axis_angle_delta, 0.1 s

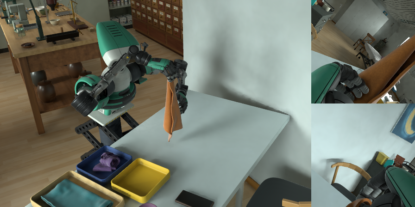R 504 -44 409, 30 30 -91, 89 25 37, 0, tips 15 45 122, 19 57 126, 4 56 125, -12 51 121, -28 52 110. L 467 3 212, -14 -98 -14, -99 16 -7, 30, tips 15 -24 124, 21 -69 125, 4 -70 125, -12 -70 122, -27 -72 109. Base. Camera 1377 -1274 1075, -55 69 -47, 80 60 -6

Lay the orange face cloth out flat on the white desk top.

right position: 0.0 0.0 0.0; thumb: 0.3 2.0 -1.0; index: 0.0 -1.7 -0.7; middle: 0.1 -0.6 -0.3; ring: 0.0 0.1 0.0; little: 0.0 0.0 0.0
left position: -0.1 0.0 0.0; gripper: 2.9; thumb: 0.0 -0.1 0.0; index: 0.0 0.1 0.0; middle: 0.0 0.1 0.0; ring: 0.0 0.1 0.0; little: 0.0 0.1 0.0
base: 0.0 0.0 0.0
